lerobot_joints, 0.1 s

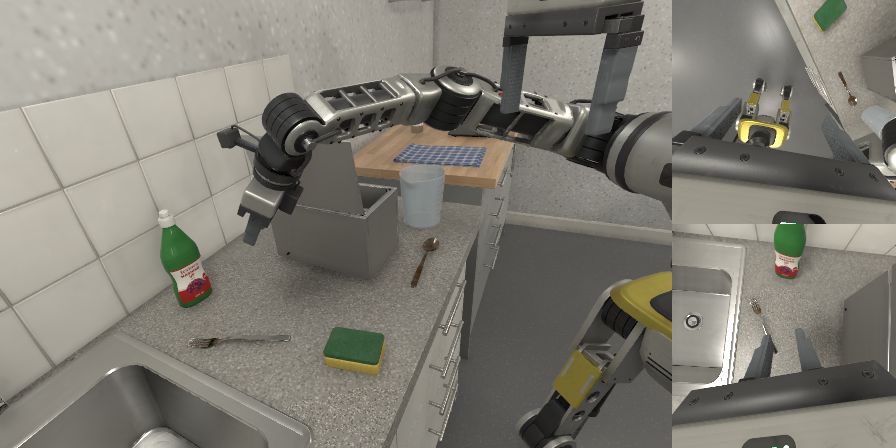R joints 113 13 -120 41 -89 80 52, 675 -260 230, 38 -39 -84, -49 -85 18, 31. L joints 153 -1 -113 66 -24 101 -120, 339 -41 402, 0 0 -100, 0 -100 0, 110. Torso joints 433. Camera 654 280 504, -18 -86 -48, -96 27 -11
{"right_j1.pos": 113.0, "right_j2.pos": 13.2, "right_j3.pos": -119.5, "right_j4.pos": 41.2, "right_j5.pos": -89.0, "right_j6.pos": 80.4, "right_j7.pos": 51.9, "right_grip.pos": 28, "left_j1.pos": 153.3, "left_j2.pos": -1.4, "left_j3.pos": -113.2, "left_j4.pos": 65.6, "left_j5.pos": -24.3, "left_j6.pos": 100.8, "left_j7.pos": -120.4, "left_grip.pos": 100, "t1.pos": 432.9}

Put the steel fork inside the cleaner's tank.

{"right_j1.pos": 108.1, "right_j2.pos": 12.4, "right_j3.pos": -120.1, "right_j4.pos": 40.7, "right_j5.pos": -91.7, "right_j6.pos": 72.4, "right_j7.pos": 51.7, "right_grip.pos": 32, "left_j1.pos": 153.3, "left_j2.pos": -1.5, "left_j3.pos": -113.2, "left_j4.pos": 65.6, "left_j5.pos": -24.3, "left_j6.pos": 100.8, "left_j7.pos": -120.4, "left_grip.pos": 100, "t1.pos": 432.9}
